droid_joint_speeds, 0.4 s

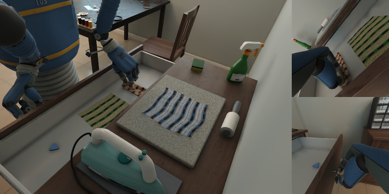R joints 82 7 26 133 52 99 70, 349 -310 38, 53 -4 -85, -6 -100 1, 7, tips 25 45 198, 31 83 198, 11 72 101, -19 69 90. L joints 107 -9 14 125 31 62 -26, 501 196 39, 4 28 -96, -100 6 -2, 3, tips 26 -54 198, 29 -96 200, 11 -70 117, -18 -65 103. Torso joints 310. Camera 1048 -559 730, -36 66 -65, 84 54 8

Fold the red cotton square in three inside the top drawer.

[0.00, 0.00, 0.00, 0.00, 0.00, 0.00, 0.00, 1.00, 0.000, 0.000, 0.000, 0.000, 0.000, 0.000, 0.000, 0.000, 0.000, 0.000, 0.000, 0.000, 0.00, -0.01, 0.01, -0.01, 0.02, 0.00, 0.00, 0.91, -0.001, 0.013, 0.000, -0.003, -0.017, 0.000, -0.002, 0.000, 0.003, 0.000, 0.000, 0.000, 0.000]
